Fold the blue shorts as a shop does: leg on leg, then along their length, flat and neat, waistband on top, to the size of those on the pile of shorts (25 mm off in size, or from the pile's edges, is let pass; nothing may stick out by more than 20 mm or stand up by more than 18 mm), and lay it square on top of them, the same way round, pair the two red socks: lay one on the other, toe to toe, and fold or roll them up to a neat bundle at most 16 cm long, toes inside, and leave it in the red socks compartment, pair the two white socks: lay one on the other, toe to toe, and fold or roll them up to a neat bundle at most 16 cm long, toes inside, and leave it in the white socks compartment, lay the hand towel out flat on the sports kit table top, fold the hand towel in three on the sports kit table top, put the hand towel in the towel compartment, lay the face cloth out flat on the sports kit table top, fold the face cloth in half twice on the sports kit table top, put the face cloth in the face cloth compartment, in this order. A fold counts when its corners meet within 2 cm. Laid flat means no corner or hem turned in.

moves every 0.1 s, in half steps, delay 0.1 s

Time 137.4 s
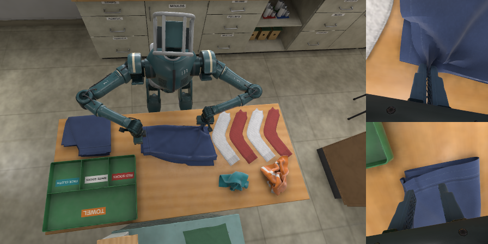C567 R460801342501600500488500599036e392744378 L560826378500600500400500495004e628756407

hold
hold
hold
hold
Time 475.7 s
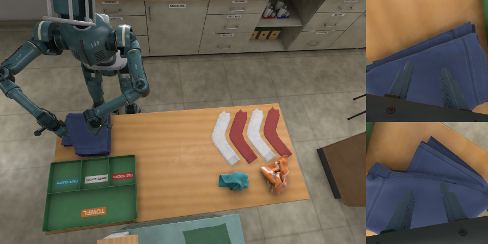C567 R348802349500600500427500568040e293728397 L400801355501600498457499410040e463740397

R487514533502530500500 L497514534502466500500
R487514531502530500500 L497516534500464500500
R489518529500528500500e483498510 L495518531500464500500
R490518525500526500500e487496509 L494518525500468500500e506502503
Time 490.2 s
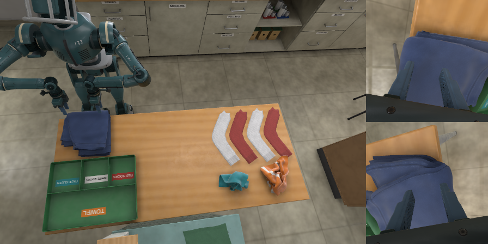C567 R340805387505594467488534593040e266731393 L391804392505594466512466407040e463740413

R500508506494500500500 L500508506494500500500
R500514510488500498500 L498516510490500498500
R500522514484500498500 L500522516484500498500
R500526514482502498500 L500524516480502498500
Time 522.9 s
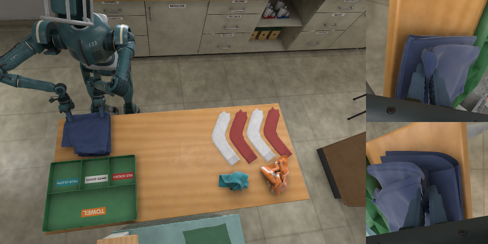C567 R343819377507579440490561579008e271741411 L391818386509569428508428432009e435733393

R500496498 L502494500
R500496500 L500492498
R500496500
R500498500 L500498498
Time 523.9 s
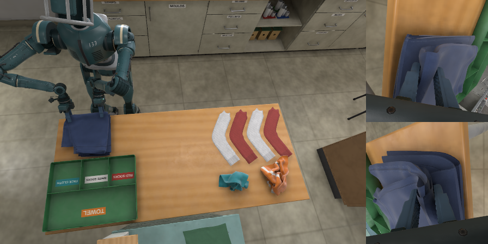C567 R343818377507579440490561579022e271741411 L391816386509569428508428432020e436732393

hold
hold
hold
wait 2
R497496514506500499500 L499498512504500500500
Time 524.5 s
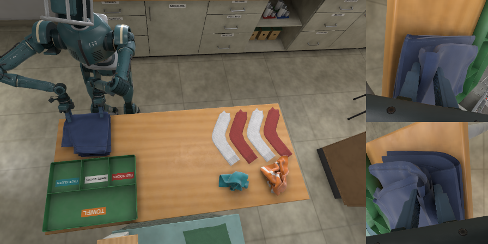C567 R343818377507579440490561579022e271741411 L391816386509569428508428432022e436732393

R497492528512500501500 L496496524510498501500
R494484543518500502500 L494488539516498502500
R495476551524500504500 L492480545522500504500
R495470549530500503500 L494472541526500503500
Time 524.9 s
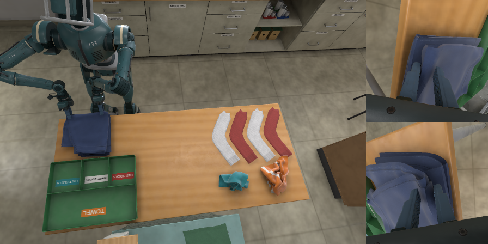C567 R342816384507585448490552585022e269739412 L391815392509575434509434426022e437732393

R496468539533500505500 L497464532530500503500
R496464524529500505500 L500458518535500505500
R497460512526500503500e502452502 L500456504537500504500
R497460506526500503500 L502458498537500504500e560458516
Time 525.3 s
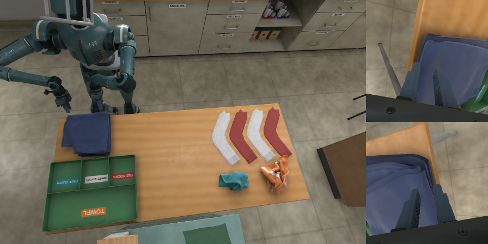C567 R341809390504594465489535593022e268731413 L390808397507587450511450414022e445725393

R496464504526500503500 L504464498535500505500
R496474498524500504500 L505474493535500505500
R497484490524500504500 L505486489535500505500
R500492480522500502500 L504494481533500505500
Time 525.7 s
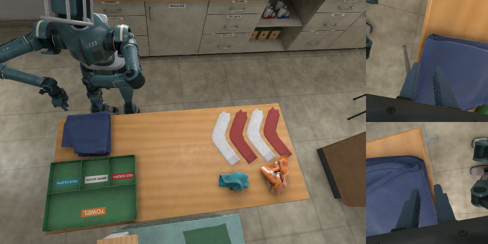C567 R340802391502599485488515598022e268724414 L391800396504597478512477403022e457719397

R503494474518500502500 L504498478529500505500
R502498476514500503500 L504500478522500502500
R500500480512500501500 L504500480516500502500
R499502488 L501502490508500501500
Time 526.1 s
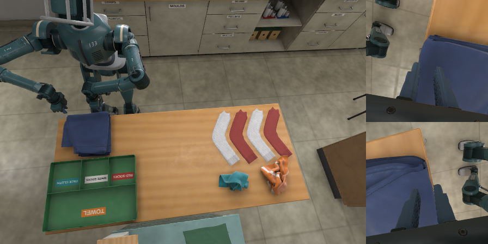C567 R341801386500600497488503599022e272723411 L392800392501600495512495401022e463721398

L502500496
R500500500
hold
R500500500500500500540 L500500500500502500540
R502500500500492500540 L500502500500508500540
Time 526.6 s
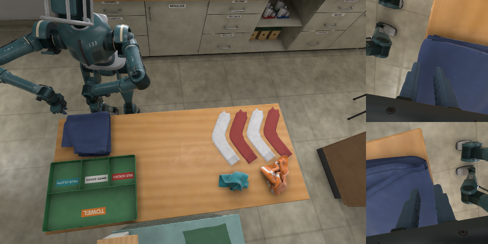C567 R340801385501600500488500599022e272723410 L392800391500600499512499401022e463722398

R504502498500482500540 L500502500500516500540
R506504497500474500538 L498502500500526500540
R506504497500470500500 L496504498500532500540
R506504497500466500500 L496504498500534500540
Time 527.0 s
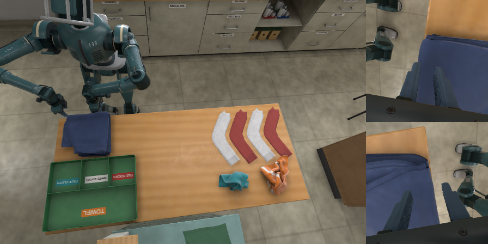C567 R341801385501600500477500597050e273724410 L392800391500600499501499400022e463723398

R508504497500466500500 L496504498500536500540
R508506497498466500500 L496506498500536500538
R508506497498466500500 L498508498502534500500e490502497
R508506499500466500500 L498508498502534500500
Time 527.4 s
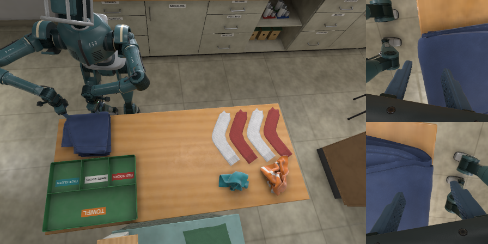C567 R343802385501600500456500590070e274724408 L391801390500600499478499402046e462724398

R506506499500466502500 L496506496500534500500
R506506499500466500500e508496495 L496508498500534500500
R508506499500466500500 L498508500500534500500
R506508499500466500500 L498508500500534500500
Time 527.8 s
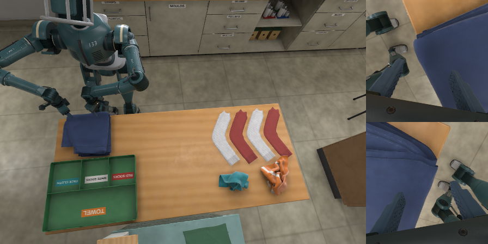C567 R344804385500600500432500574070e276724407 L390803390500600500452500412070e461725397

R506508499500466500500 L496506500500534500500
R506508499500466500500 L496508500500534500500
R506508499500466500500 L496510500500534500500
R506510499500466500500 L496512500500534500500
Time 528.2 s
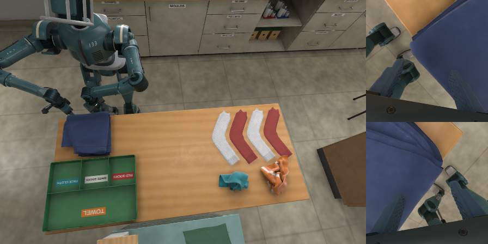C567 R345805385500600500416500554070e277725406 L389804390500600500431500428070e461726397

R508512497500466500500 L494512501500534500500
R508514497500464500500 L494512501500534500500
R506512499500466500500 L494512501500534500500
R506514499500466500500 L496514500500536500500e490504497
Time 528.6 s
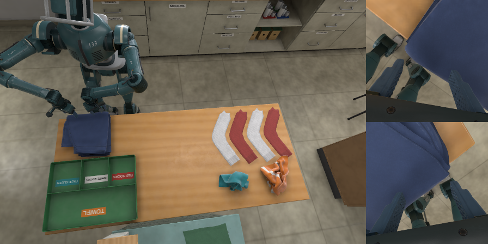C567 R347808384500600500405500531070e279727405 L388807390500600500415500447070e459728396

R506516499500466500500 L496516500500536500500e490502497
R504518502500466500500 L496518500500534500500
R504520502500466500500 L498520500500532500500
R502520502500470500500 L498520498500530500500
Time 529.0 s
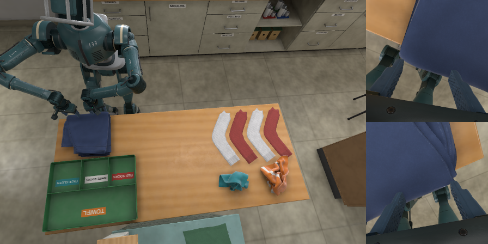C567 R348811385500600500400500506070e280728403 L387810391500600500404500471070e457729395

R498522500500476500500 L498520498500524500500
R498522500500486500500e508502495 L498522500500514500500
R502524500e508508495 L500524502
R504522500e508512495 L502522500
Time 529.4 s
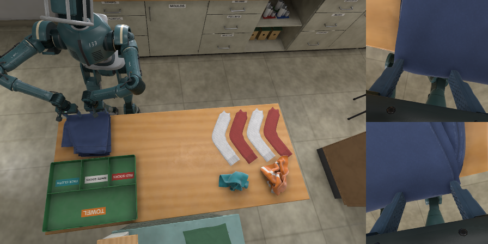C567 R348816385500600500401500489070e281730403 L386815391500600500401500488070e456731395

R502520502e508510495 L502518500
Re504502498 L500508498
hold
hold
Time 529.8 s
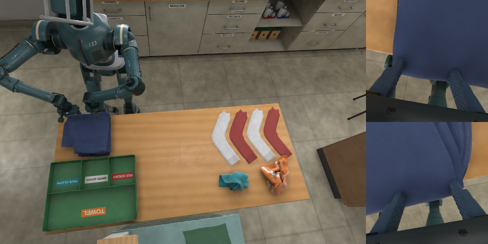C567 R348819385500600500401500488070e282731402 L387818391500600500401500488070e456733395

hold
R500502500
R500506500 L500506500
R500508500 L500508500
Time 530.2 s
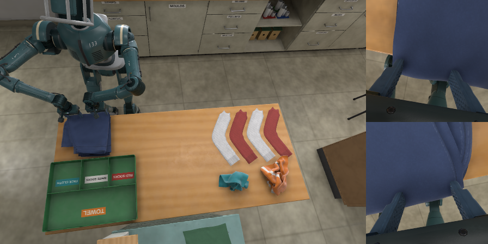C567 R348819385500600500401500488070e282732402 L387818391500600500401500488070e456733395

R500508500 L500510500
R500510500 L502510500
R500510500 L502510500500500500500
R498508498
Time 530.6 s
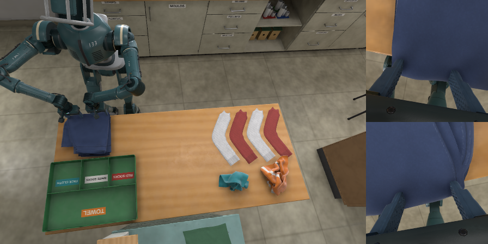C567 R348821385500600500401500489070e283733402 L386819391499600500401499488070e456734395

R498510498 L502510500
hold
L502510500
hold
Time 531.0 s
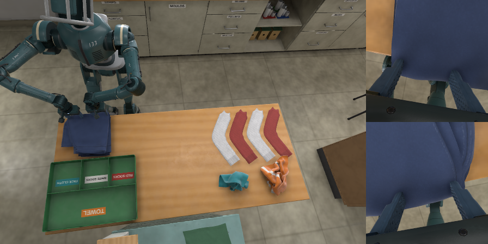C567 R348821385501600500401501488069e282733402 L386820391499600499401499488070e456735395

hold
L504510500
R498510498 L504512500
hold
R498512500
hold
L504512500
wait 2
R498500496 L504502500
R497488494 L504492500
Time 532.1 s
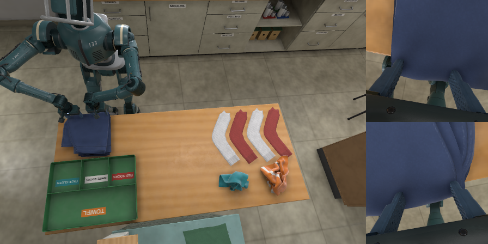C567 R348821385501600500401501488069e282733402 L386820391498600499401498488071e456735395

R498480496500498502500 L502486498
R500476498500498502500 L502480498
R500474500 L502476498500500498500
R500476498 L500476498
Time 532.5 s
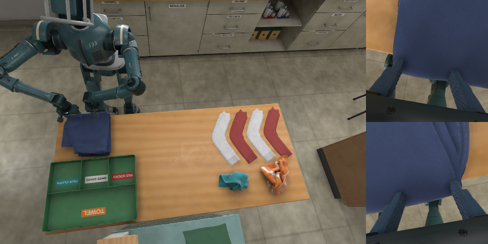C567 R348817384500600500401500488070e282731402 L387816391500600500401500488070e456733395

R500484500 L500486498500500498500
hold
R500500500 L500500500
hold
R498502498 L498500500
R488500497 L488500499
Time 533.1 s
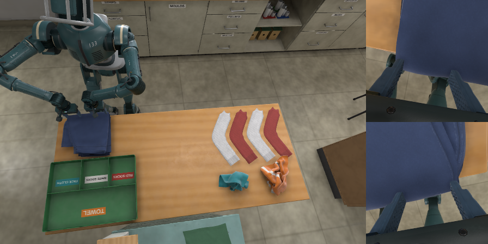C567 R348814384500600500401500488070e281729403 L387814390501600500401501488070e456731395

R474500497 L476498496
R466498497 L469496495
R466498499 L469494495500500502500
R468496499 L472494497
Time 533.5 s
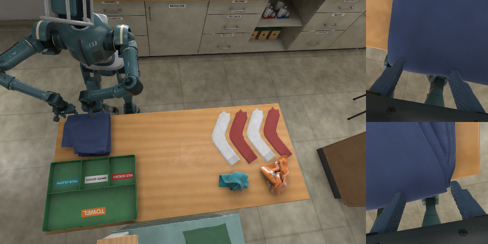C567 R343814384500600500401500488070e278729405 L383813390501600500401501488070e453731394

R470498497 L474494499
R482500498 L482496498
R492500501
hold
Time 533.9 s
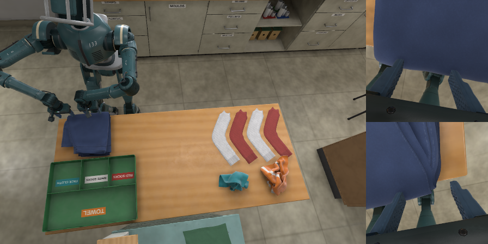C567 R337813384500600500401500488070e273729409 L377812389500600500401500488070e448732393

R500500500
R500502500
R502510500 L498510502
R504516500500502498500 L498518502
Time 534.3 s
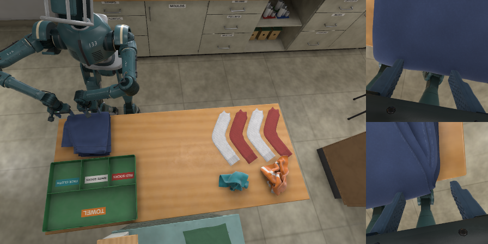C567 R337813384500600500401500488070e273729409 L377812389500600500401500488070e448732393

R504520498 L498524502498502500500
R504520498 L498524500
R504520498 L498524500500500502500
R504518498 L498522500
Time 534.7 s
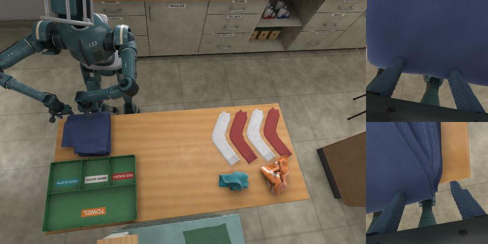C567 R338817383501600500401501489070e274731408 L377816389500600499401500489070e447734393

R502512498 L500514500
hold
hold
R500500500
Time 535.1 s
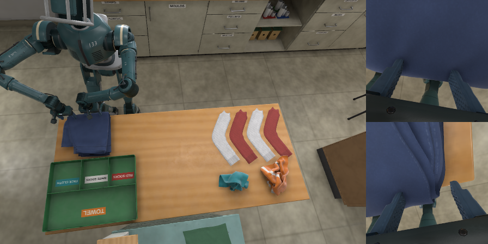C567 R339820383501600500401501488070e275732407 L377819389499600499401499489070e447736393

hold
R500504500 L500504500
R500508500 L500506500
R500508500 L500508500
R500508500
R500508500 L500508500
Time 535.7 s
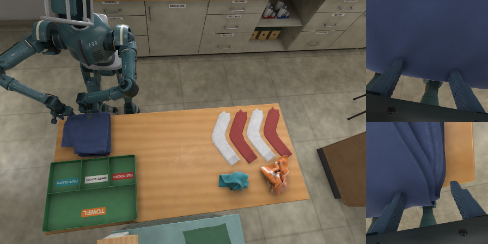C567 R339820383501600500401501489070e275733407 L377820390499600499401499489070e447736393

R498508500
hold
R498506500
hold
L502508500500500500500
hold
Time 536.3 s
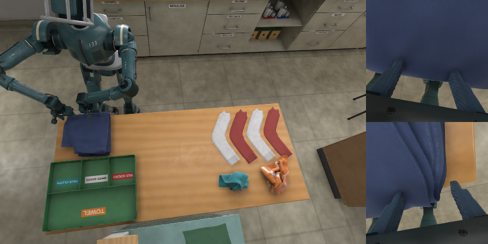C567 R339821383501600500401501489070e275733407 L377820390499600499401499489070e447736393

R498508500
hold
R498508500
hold
R498510500 L500510500
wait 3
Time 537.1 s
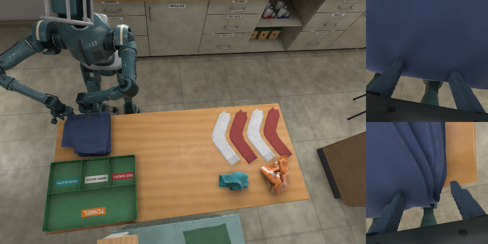C567 R339821383502600500401502488070e275733407 L377820390499600499401499489070e446736393

L502508500
R498506500 L502504498
R500486496 L504486496
R503466494500500504500 L507468493
R507458489501500506500 L513458487500494500500
R509460485500504504500 L516460482500486500500
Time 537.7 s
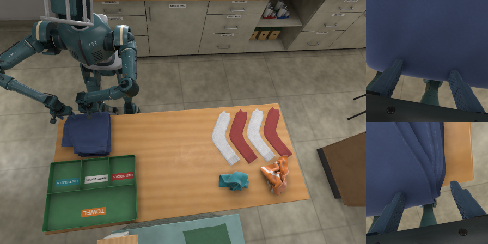C567 R339817382501600500401501489070e275732407 L378816388499600499401499488070e448735393

R508472479500510502500 L518472478502476500500
R509480473500514502500 L522480474502468500500
R511486467500514500500 L523486470500466500500
R510490459500516500500 L527490469500464500500
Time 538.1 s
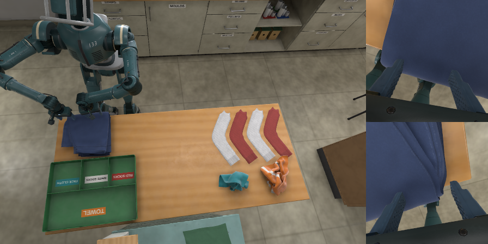C567 R341811377499600501400499496070e277729405 L382810383499600500405499470070e452731394

R510492455500516500500 L529492467500464500500
R511494453500516500500 L530492463500464500500
R511494451500516500500 L530492459500464500500
R509494451500516500500 L530492459500464500500
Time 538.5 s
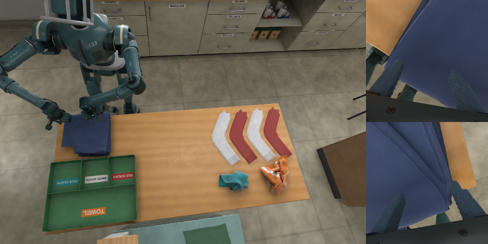C567 R343809368499600501400499508070e282729402 L388808376499600500416499446070e457730395

R511496451498516500500 L526494461500464500500
R513498452498516500500e531496485 L522498462500464500500
R514498456500516500500 L520500462500464498500
R514496456500518500500 L518502462500466498500
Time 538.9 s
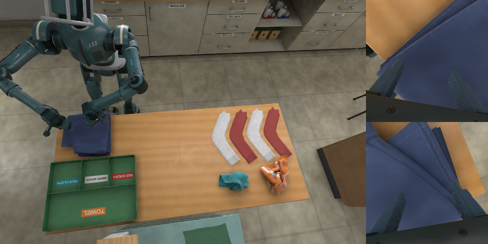C567 R346808357499600501402499520070e288729399 L393807367499600500433499425070e460730396

R512500461498520500500 L512502463500466500500e494494499
R510502463498520500500 L511504465500464500500e494498499
R510502463500520500500 L512502463498464500500
R510502461500520500500 L516502460500466500500
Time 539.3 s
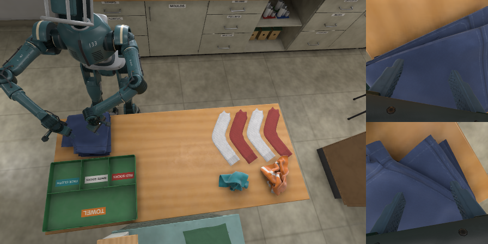C567 R348808349499600501406499534070e294730396 L396807359500600500456500410070e459730396

R512502463498520500500 L514502460500466500500
R512504463498520500500 L512504461500464500500
R511504465498520500500 L508506463498464500500
R511504467500520500500 L506508463498464500500
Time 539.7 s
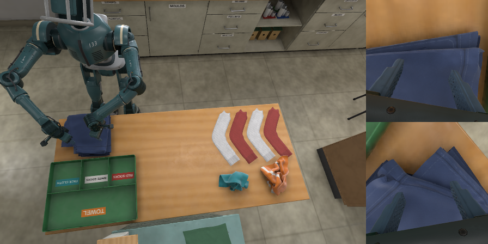C567 R351809340499600501412499548070e302733393 L399808350500600500480500402070e457732395

R511504469500518500500 L507508467500468500500
R511504473498516500500 L505508469500472500500
R510504479498514500500 L505506473500478500500
R506502483500510500500 L504504481500484500500
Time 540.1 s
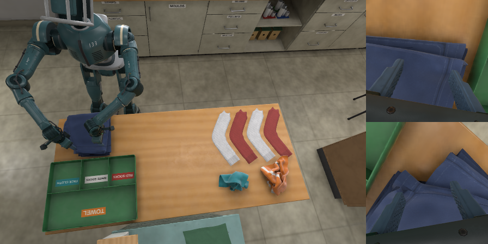C567 R353810334499600501419499558070e309735392 L401810343500600500503500400070e454734394

R505502489500506500500 L501502490
R502500496
R500500500 L500500500498500500500
hold
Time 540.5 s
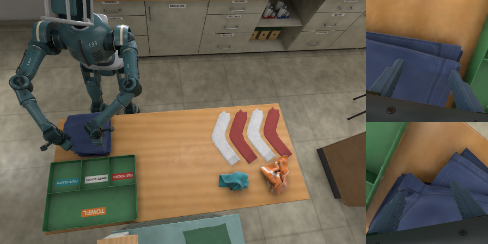C567 R354810332499600501421499562070e312736391 L401810341500600500508500400070e452735394

hold
R500508500 L500508498
R502516500 L498514496
R506526501 L494522499
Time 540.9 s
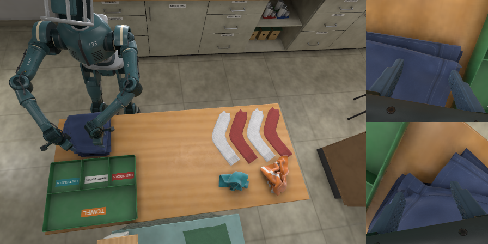C567 R354811333499600501421499562070e312736391 L401811341500600499508499400070e452735394

R506530499 L494526499
R504534502 L494528499
R504532500 L494526497
R502524500 L494520497
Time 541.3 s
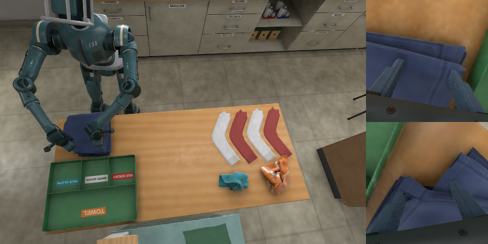C567 R355817333499600501421499562070e314740391 L400816341500600499508499400070e450739394

R502518500 L498514496
hold
hold
hold
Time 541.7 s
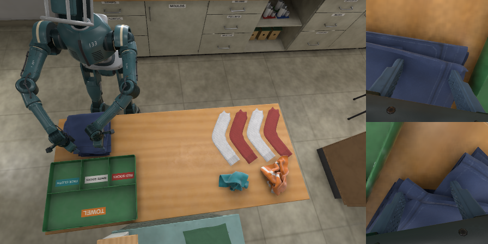C567 R356820333499600500421499562070e316743391 L399819340500600499508499400070e448741394

R500502500
R500504500 L500504500
R500508500 L500508500
R500510500 L500510500
R500510500 L500510500
R500512500 L500510498
